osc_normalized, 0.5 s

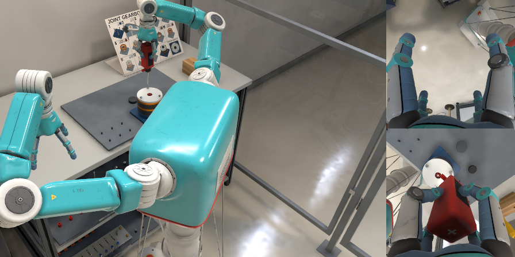R 342 -420 1147, 1 1 -100, -45 -89 -1, 35, tips 0 -23 122, 25 0 122, 0 25 123, -23 0 122. L 321 270 1203, 0 0 -100, 0 -100 0, 126, tips 0 73 123, 73 0 123, 0 -73 123, -73 0 123. Base. Camera -266 888 1947, 21 -74 -64, -94 -33 6

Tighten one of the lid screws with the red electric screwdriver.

[-0.003, -0.002, -0.007, 0.008, 0.006, -0.012, 0.68, 0.000, 0.000, 0.000, 0.000, 0.000, 0.000, 0.006, 0.000, 0.000, 0.000, 0.000, 0.006, 0.000, 0.000, 0.000, 0.000, 0.000, 0.000, -1.00, 0.000, 0.000, 0.000, 0.000, 0.000, 0.000, 0.000, 0.000, 0.000, 0.000, 0.000, 0.000, 0.000, 0.000, 0.000]
